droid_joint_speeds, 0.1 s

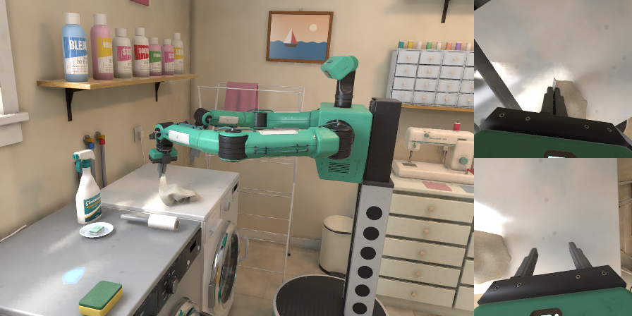R joints 84 10 -78 69 -109 91 56, 729 -2 131, 20 0 -98, 1 -100 1, 64. L joints 89 32 -91 63 91 -74 -10, 796 238 107, 20 -15 -97, -65 -76 -2, 3. Torso joints 615. Camera 148 1584 603, 22 -94 -27, -97 -24 4

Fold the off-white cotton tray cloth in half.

[0.00, 0.00, 0.00, -0.01, 0.00, -0.01, -0.01, 0.41, 0.22, 0.12, 0.11, 0.33, -0.10, -0.12, 0.30, 1.00, 0.001]
